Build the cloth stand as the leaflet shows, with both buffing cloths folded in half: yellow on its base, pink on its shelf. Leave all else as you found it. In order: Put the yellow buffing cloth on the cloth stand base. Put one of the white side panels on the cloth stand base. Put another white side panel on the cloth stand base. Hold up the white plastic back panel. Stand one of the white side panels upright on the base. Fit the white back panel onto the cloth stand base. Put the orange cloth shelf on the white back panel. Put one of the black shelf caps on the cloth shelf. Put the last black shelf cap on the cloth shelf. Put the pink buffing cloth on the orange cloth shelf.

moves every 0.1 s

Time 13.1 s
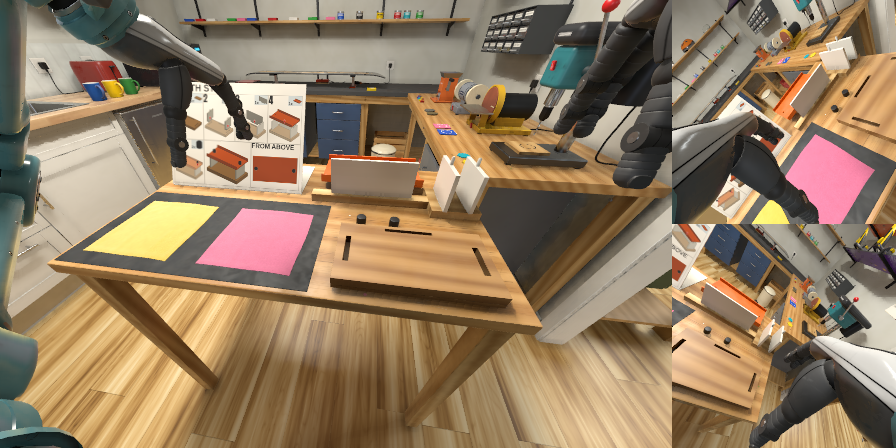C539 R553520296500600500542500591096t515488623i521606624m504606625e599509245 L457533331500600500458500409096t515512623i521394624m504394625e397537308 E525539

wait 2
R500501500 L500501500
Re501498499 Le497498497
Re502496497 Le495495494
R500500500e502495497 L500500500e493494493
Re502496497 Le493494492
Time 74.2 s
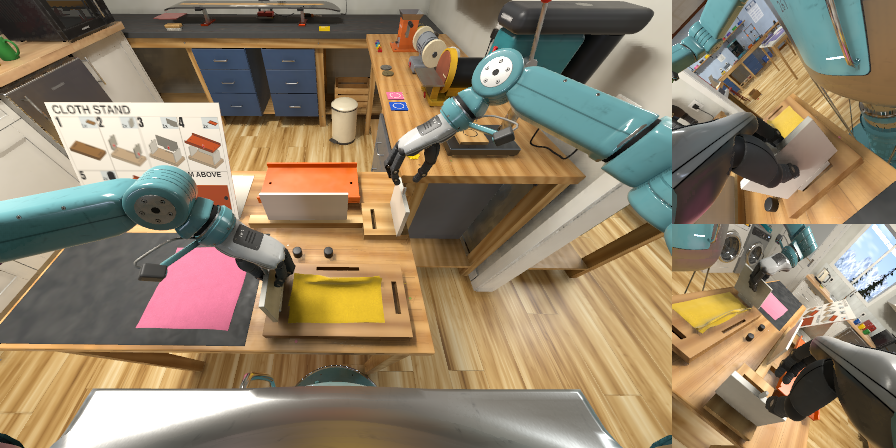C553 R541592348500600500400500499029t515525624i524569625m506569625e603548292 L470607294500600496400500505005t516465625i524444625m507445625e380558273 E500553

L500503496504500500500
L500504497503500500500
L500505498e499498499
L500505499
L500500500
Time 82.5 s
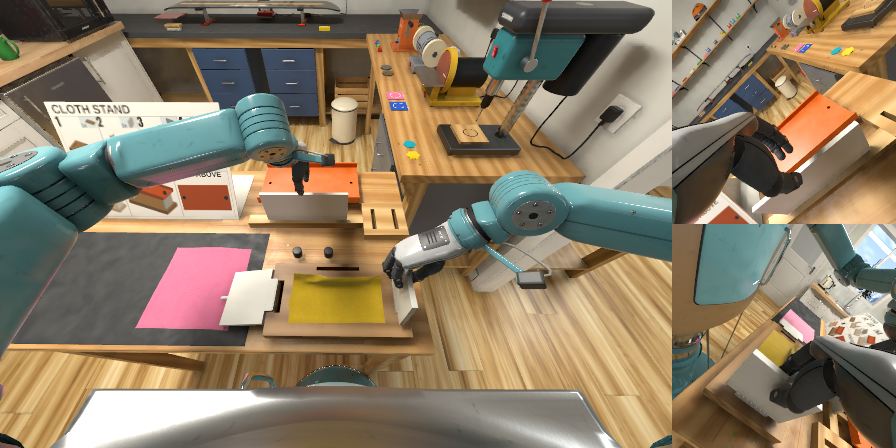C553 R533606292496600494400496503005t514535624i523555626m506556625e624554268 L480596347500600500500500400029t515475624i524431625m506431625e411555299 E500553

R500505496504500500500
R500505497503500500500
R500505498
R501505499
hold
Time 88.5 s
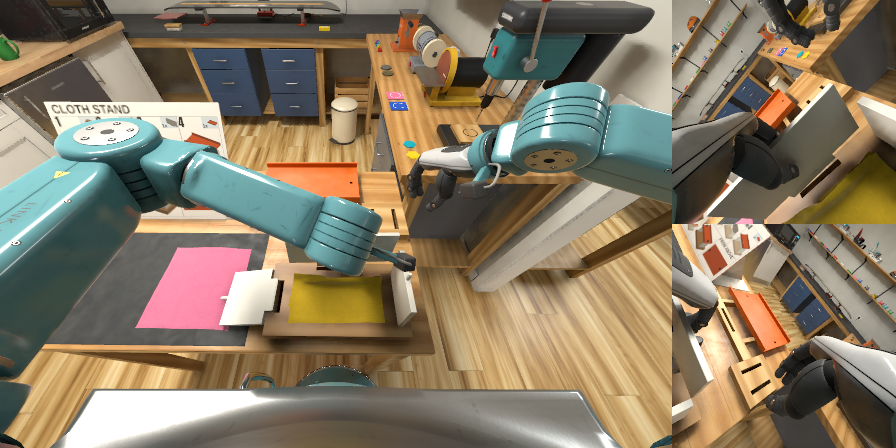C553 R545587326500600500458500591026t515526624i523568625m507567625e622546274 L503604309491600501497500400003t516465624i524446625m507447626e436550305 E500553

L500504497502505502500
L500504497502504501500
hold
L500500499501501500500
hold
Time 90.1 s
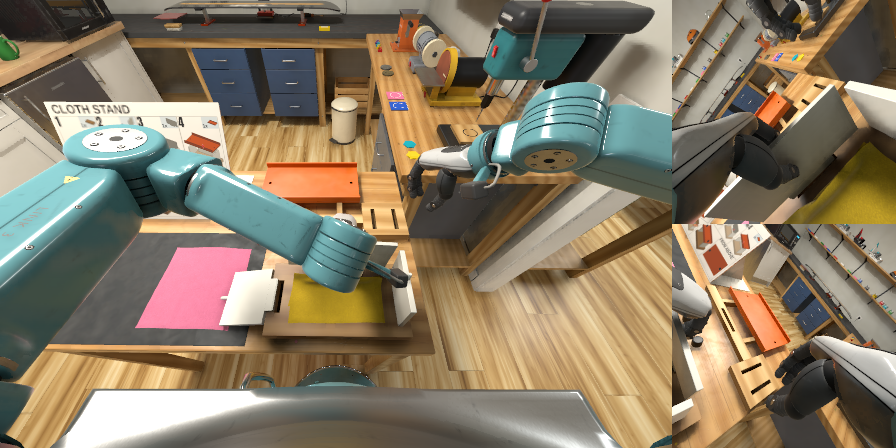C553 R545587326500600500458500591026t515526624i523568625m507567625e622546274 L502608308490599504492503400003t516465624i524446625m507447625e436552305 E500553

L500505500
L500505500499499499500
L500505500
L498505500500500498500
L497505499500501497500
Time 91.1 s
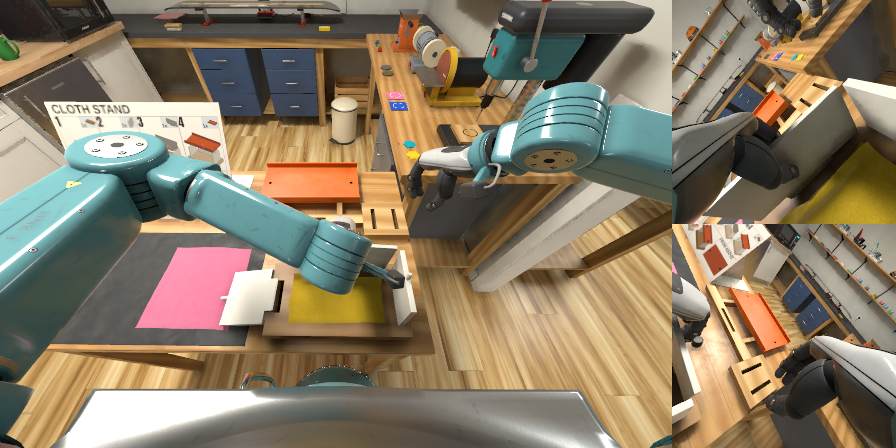C553 R545587326500600500458500591026t515526624i523568625m507567625e622546274 L503610308493600503493503400003t516465624i524446625m507447625e435554305 E500553

hold
L500494500500500499500
L500489500
L500487500
L500490500
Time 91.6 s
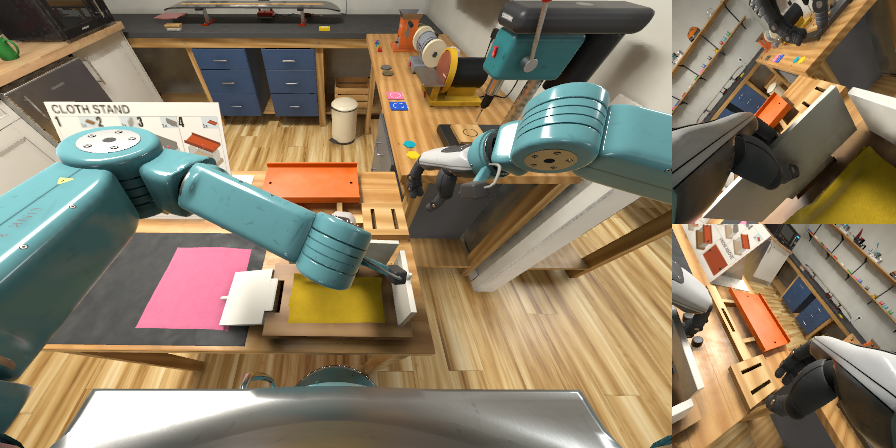C553 R545587326500600500458500591026t515526624i523568625m507567625e622546274 L503606308494600504493503400003t516465624i524446625m507447625e435552305 E500553

L500494500
hold
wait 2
L501501500
hold
L500502500t499490497
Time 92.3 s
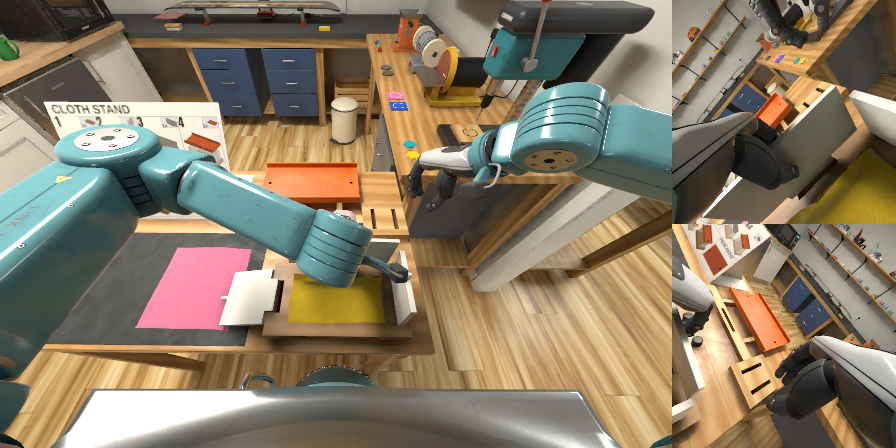C553 R545587326500600500458500591026t515526624i523568625m507567625e622546274 L503606308494600503493503400003t516465624i524446625m507447625e435552305 E500553

L500503500
L500504500
L500504499
L500504499
L500504499
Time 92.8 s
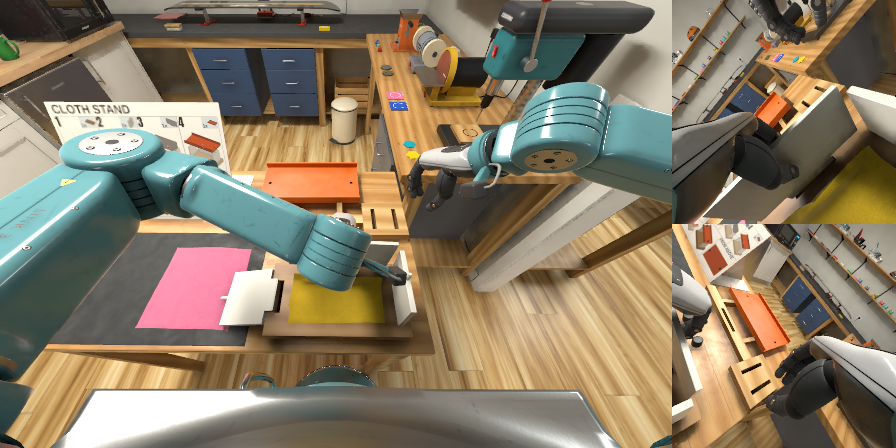C553 R545587326500600500458500591026t515526624i523568625m507567625e622546274 L503608308494600503493503400003t516465624i524446625m507447625e435553305 E500553

L500504500499501499500
L500505502499502498500
L499505503499502498500
L500505502499501499500
L499505501
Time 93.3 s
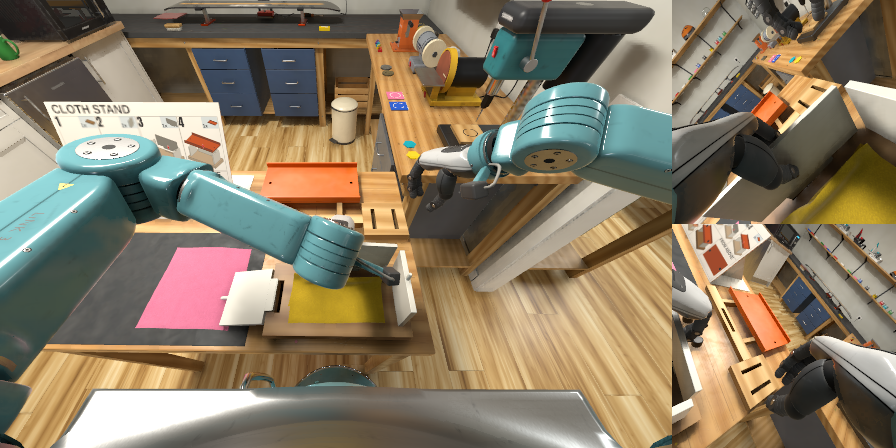C553 R545587326500600500458500591026t515526624i523568625m507567625e622546274 L503610309496600502490501400003t516465624i524446625m507447625e433555305 E500553

L498505500500500498500
L497504500500500496500
L496504500500500495500
L497504500500500496500
L498505499e495501499
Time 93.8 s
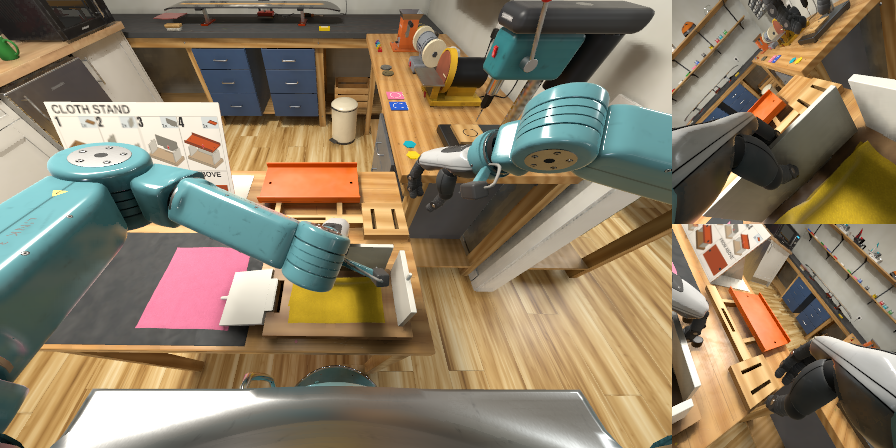C553 R545587326500600500458500591026t515526624i523568625m507567625e622546274 L502613309502600502490502400003t515465624i524446625m507447625e428557304 E500553

L500505499500500499500
hold
L500500500
hold
hold
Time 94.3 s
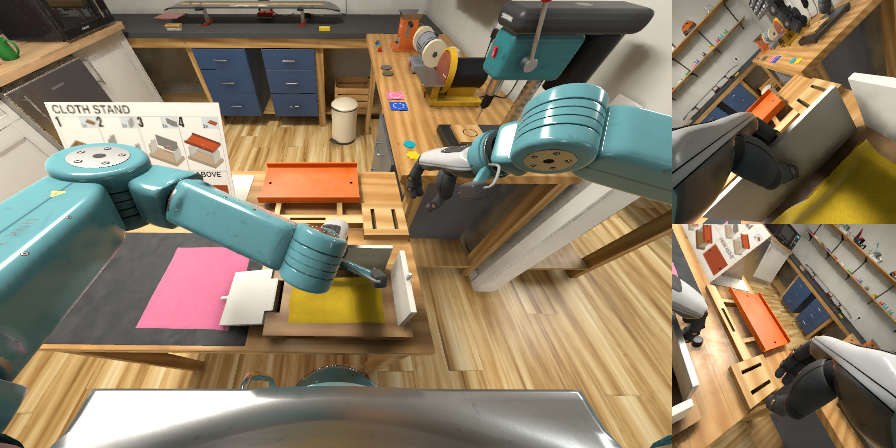C553 R545587326500600500458500591026t515526624i523568625m507567625e622546274 L501613309503600502491502400003t515465624i524446625m507447625e428557303 E500553

L500500500
hold
hold
hold
Rt500496501i501506501m500502500
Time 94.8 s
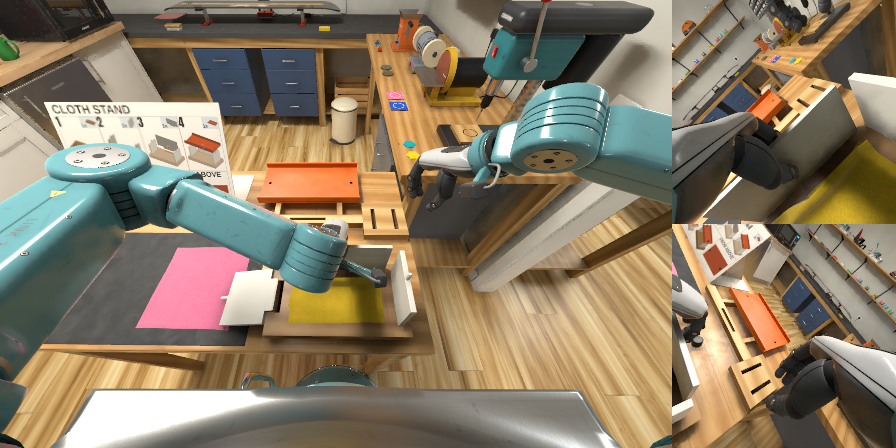C553 R545587326500600500458500591026t515526624i523568625m507567625e622546274 L501613309503600502491502400003t515465624i524446625m507447625e428557304 E500553

Rt500481502i501519501m500515501
Rt499460497i500545492m499534498
Rt500449486i499551484m498548490
Rt501456482i497538485m498549482
Rt499475485i497518490m498532484
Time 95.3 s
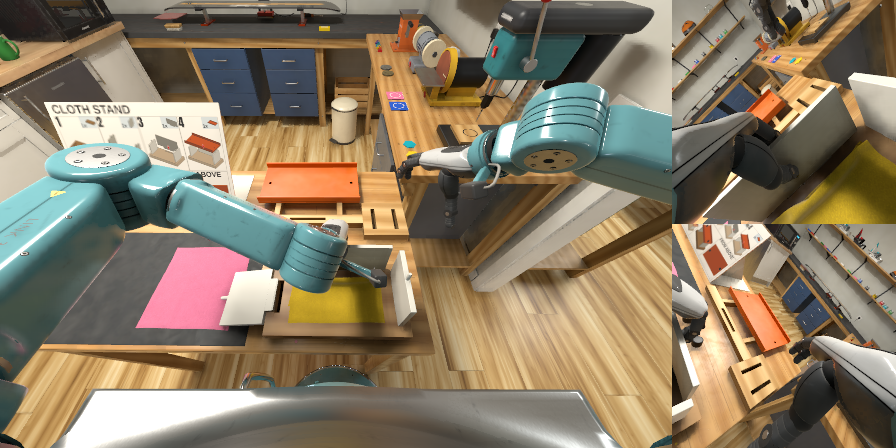C553 R545587326500600500458500591096t515471613i522623612m505621614e622546274 L501613309503600502491502400003t515465624i524446625m507447625e428557304 E500553

Rt500488490i498510493
hold
Rt501500500i500500501m500500501
Rt500504504i500496504m500496504 L500496500
Rt500505505i500495505 L500489500
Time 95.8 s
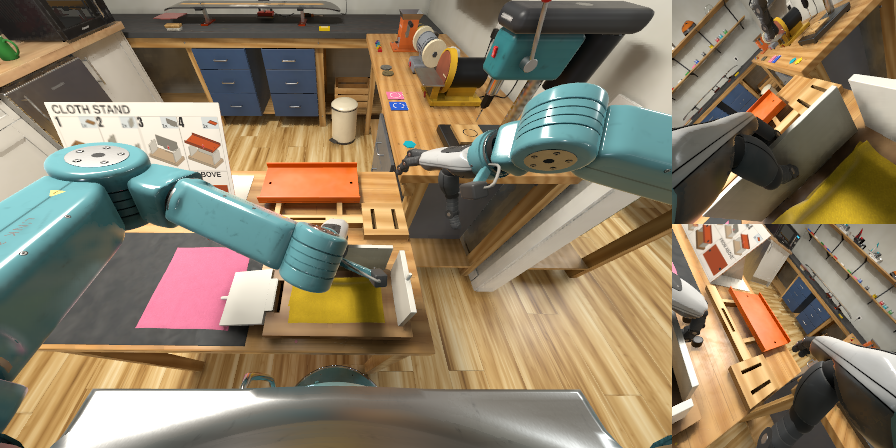C553 R545587326500600500458500591096t515467609i521626611m504628611e622546274 L501612309503600502491502400003t515465624i524446625m507447625e428557304 E500553

Rt500505504i500494505m500495504 L500483500
Rt500503503i500495504m500495504 L500481500
Rt500502502m500495504 L498472501
Rt500502501i500498501 L496462502e495476502
Rt500502501 L484464509
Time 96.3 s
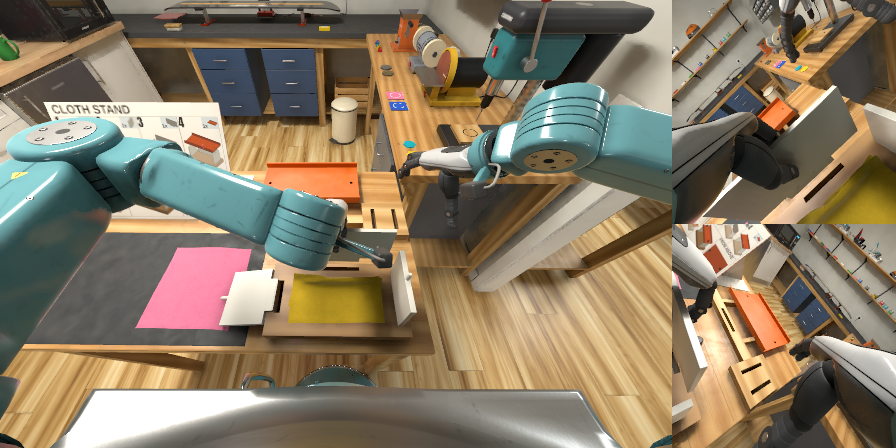C553 R545587326500600500458500591096t515471613i521620615m504621616e622546274 L500597310503600502490502400003t515465624i524446625m507447625e426549304 E500553

Rt500499499i500498501 L468475517
Rt500497498i501500500 L456487523t501490497i499504498m499506497
Rt501500500i500499500 L453495524
Rt500502502i500498501m500498501 L454497524e451495475
Rt500506504i499496502m500497501 L454498524e454495472
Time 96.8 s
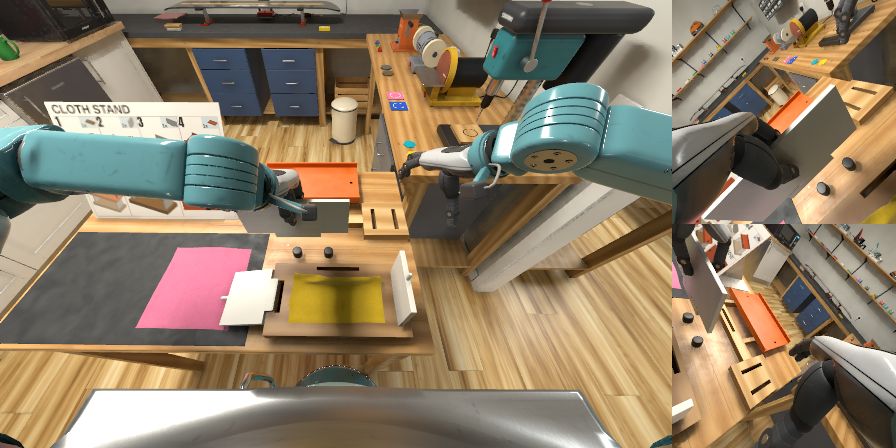C553 R545587326500600500458500591096t515472614i521618616m504620617e622546274 L477592322503600502490502400003t516465624i524446625m506447625e401544295 E500553

R492500500500502498500t500499499i500501499m500500501 L452498522500499501500e459497470
R481500501501504495500t500499499m500501500 L451499520e462498468
R468500503502507491500t500500499 L449499516500498500500e464498465
R458499504503510488500 L448499512500498500500e466498462
R452500504503512487500 L447499508499498501500
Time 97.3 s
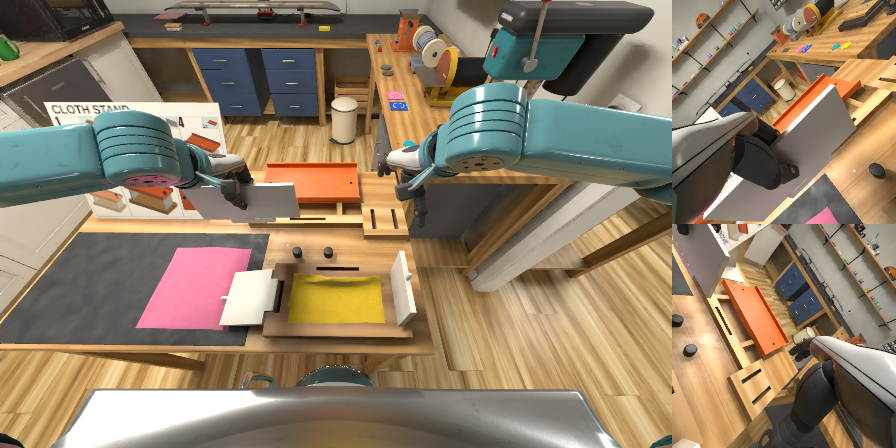C553 R530587328514599502470503595096t515474615i521620615m504620617e607545289 L449592331502600501493501400003t516465624i524446625m506447625e381543277 E500553

R450502503503512486500 L447500506499497501500
R449507502503512486500t500499500e419490534 L448500505499497501500
R448513500503511486500e416483523 L448499504500497501500
R451523499504510487500e420483511 L451498504500497501500
R457532499504509489500e428500503 L456498504500497501500
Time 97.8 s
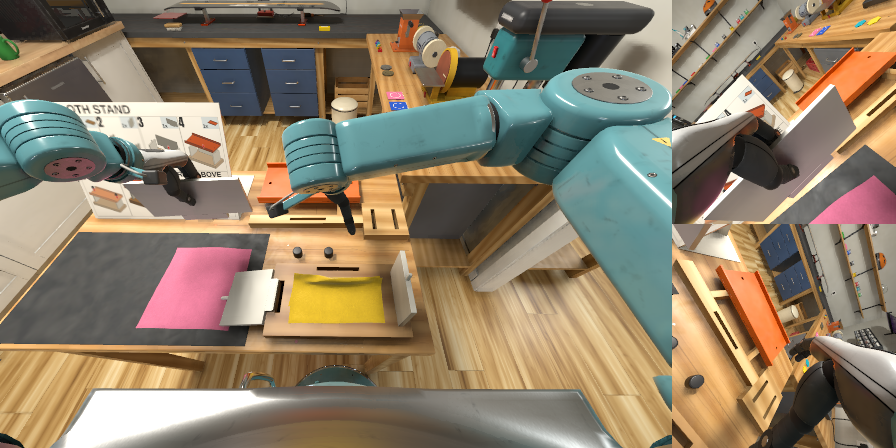C553 R505594329539592502492502600096t515474615i521620615m504620617e564538305 L422591334500600500498500400003t516465624i524446625m506447625e370543258 E500553

R464536498503508492500e442523498 L468499503499498501500
R469537498501506493500e453538493 L480500503
R478528499501504495500e467534491 L490499502
R486518498501502497500e480522493
R493509499e491511497
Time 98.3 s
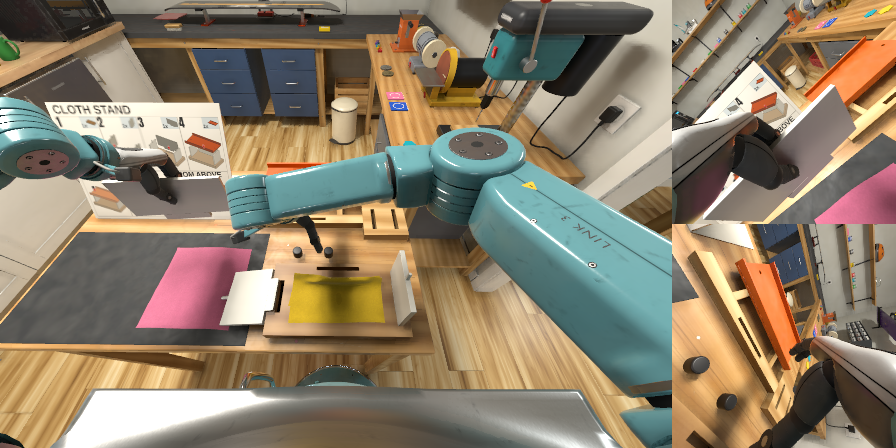C553 R493608328548588499501500600096t515474615i521620615m504620617e541552302 L414591334500600499499499400003t516465624i524446625m506447625e368543253 E500553

R498504500
hold
hold
hold
B497504500
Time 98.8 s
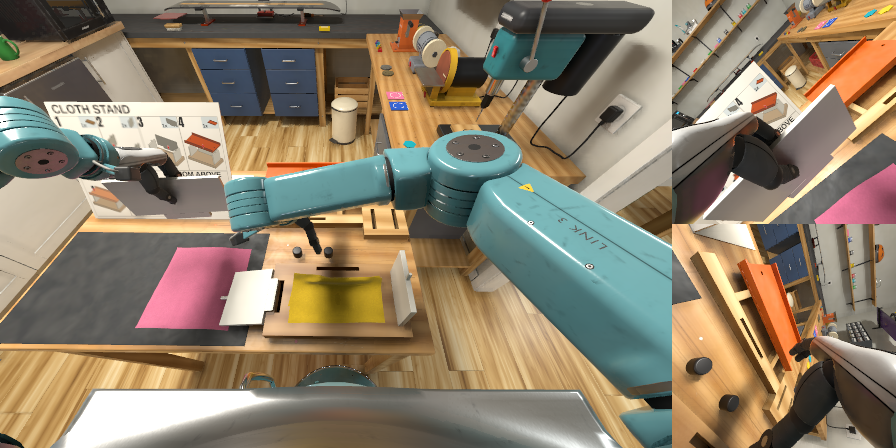C553 R492609328548588500501500600096t515474615i521620615m504620617e540552302 L414591334500600499500499400003t516465624i524446625m506447625e368542252 E500553

B491512500
B483523500
R497499498 B476533500
B470540499
B466545499
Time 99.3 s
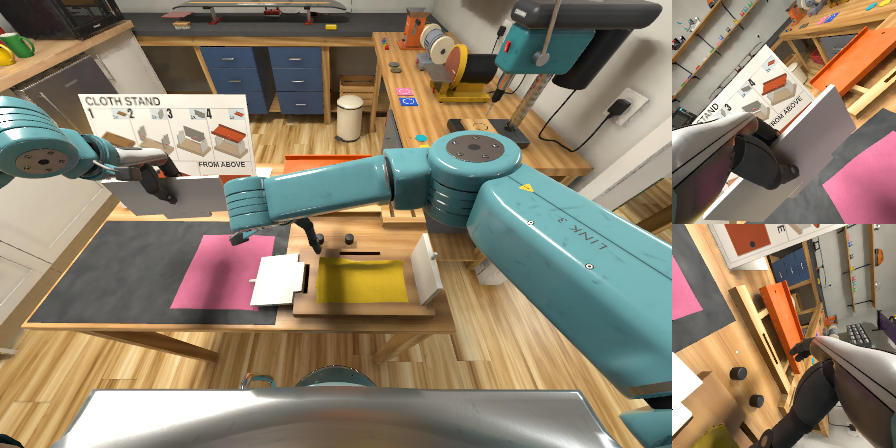C553 R492609328548588499501500600096t515474615i521620615m504620617e543552304 L414591334500600499500499400003t516465624i524446625m506447625e370542254 E500553

B465548499
B465549499
B466546499
B469541500
B475534500
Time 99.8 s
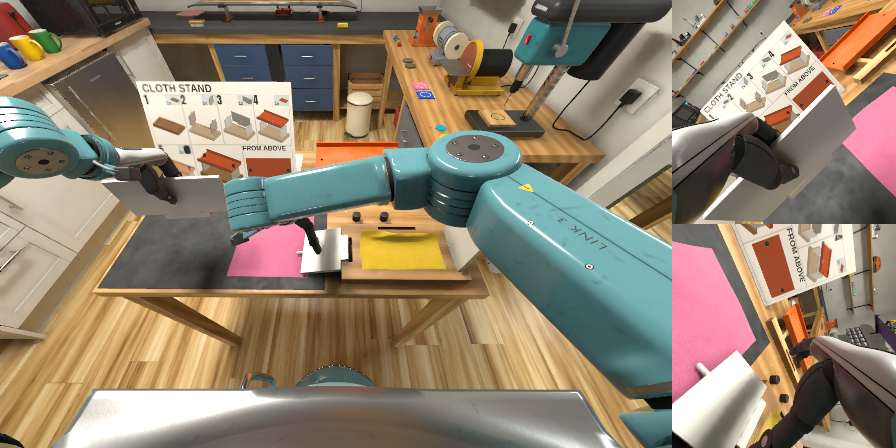C553 R492608328548588500501500600096t515474615i521620615m504620617e543553304 L414591334500600500500500400003t516465624i524446625m506447625e370543254 E500553

B482525500
L501500502 B489514500
hold
hold
hold
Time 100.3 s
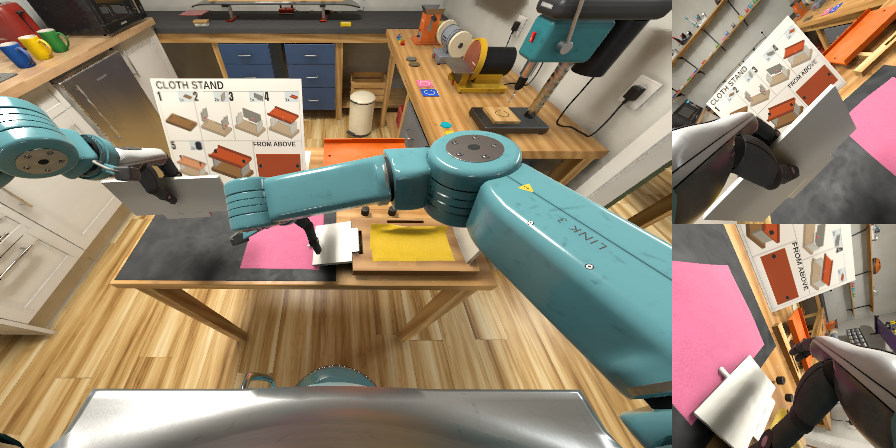C553 R492609328548588500501500600096t515474615i521620615m504620617e540552302 L414591334500600499499499400003t516465624i524446625m506447625e367542252 E500553

Lt499490497m500505498
hold
hold
hold
R502509500e502510499
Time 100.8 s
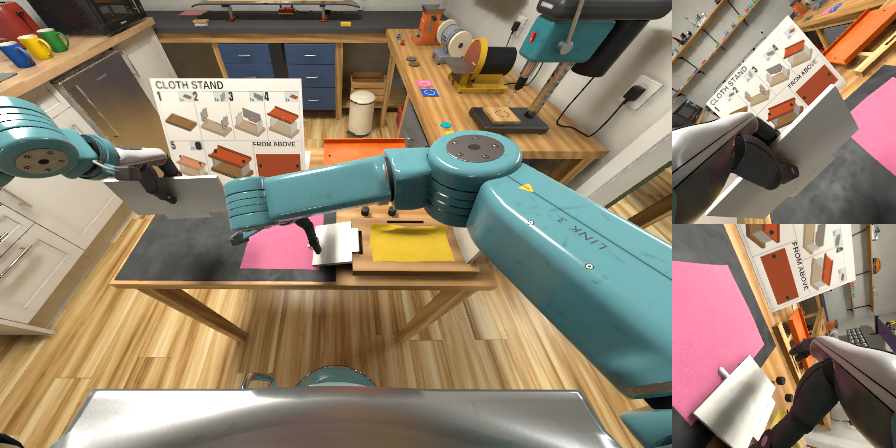C553 R492609328548588500501500600096t515474615i521620615m504620617e540553302 L414591334500600499500499400004t515465624i524446625m507447625e368542252 E500553

R503519499e504522497
R505526499e505530495
R505528500e505532493
R504526500501500500500e504528492
R503523499e503521493
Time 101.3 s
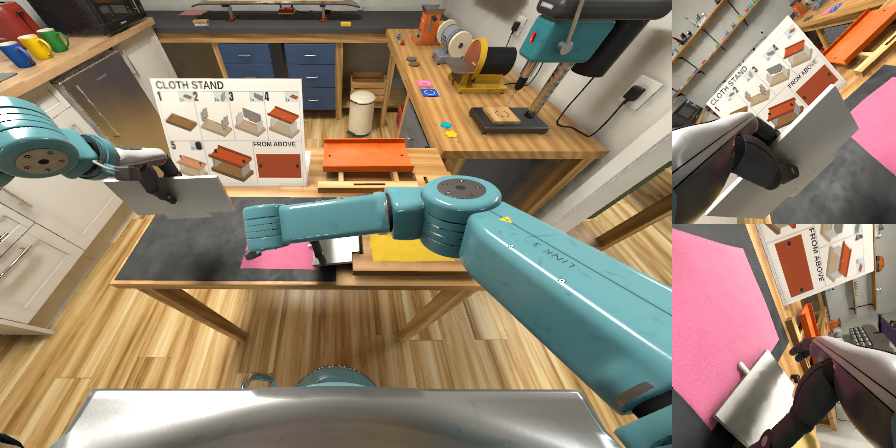C553 R494622328548588500501500600096t515474615i521620615m504620617e543567299 L414591334500600499500499400004t515465624i524446625m507447625e368543252 E500553

R503520499e503517494
R504517500e504517494 Lt500490497m499507497
R504513500
R503509500
R501504500
